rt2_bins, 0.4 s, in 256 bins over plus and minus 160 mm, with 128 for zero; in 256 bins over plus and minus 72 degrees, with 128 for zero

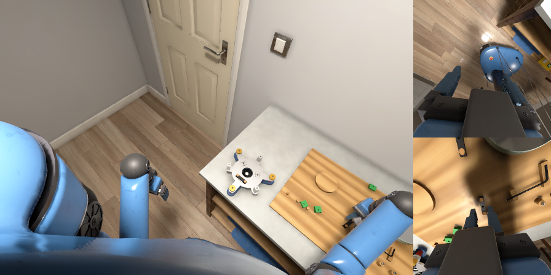R 409 -457 56, 0 0 -100, -69 -72 0, 26. L 264 287 110, 0 0 -100, 0 -100 0, 94. Base. Camera 98 21 836, 53 17 -83, 31 -95 0

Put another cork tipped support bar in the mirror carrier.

0 128 126 127 128 128 128 185 128 128 128 128 128 128 0 128 128 128
